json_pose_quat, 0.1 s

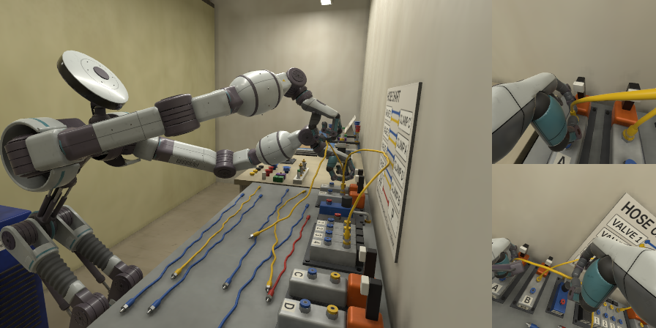R 959 260 267, 8 0 -100, 99 -9 8, 0, tips 24 49 134, 28 67 136, 9 56 79. L 1033 436 75, 25 -33 -91, -83 -56 -2, 0, tips 25 -43 132, 32 -69 135, 9 -56 79. Base. Camera 1027 -892 433, -30 93 -22, 95 32 1
{"right": {"position": [0.959, 0.260, 0.267], "rotation": [0.029, 0.736, 0.675, 0.029], "gripper": 0.000, "thumb": [0.024, 0.049, 0.134], "index": [0.028, 0.067, 0.136], "middle": [0.009, 0.056, 0.079]}, "left": {"position": [1.033, 0.436, 0.075], "rotation": [0.091, 0.863, -0.458, 0.192], "gripper": 0.000, "thumb": [0.025, -0.043, 0.132], "index": [0.032, -0.069, 0.135], "middle": [0.009, -0.056, 0.079]}, "base": [0.000, 0.000, 0.000]}

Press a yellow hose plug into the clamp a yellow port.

{"right": {"position": [0.961, 0.260, 0.265], "rotation": [0.029, 0.736, 0.675, 0.028], "thumb": [0.025, 0.057, 0.130], "index": [0.029, 0.059, 0.132], "middle": [0.009, 0.056, 0.078]}, "left": {"position": [1.034, 0.436, 0.061], "rotation": [0.093, 0.865, -0.457, 0.186], "thumb": [0.028, -0.056, 0.127], "index": [0.030, -0.056, 0.127]}}
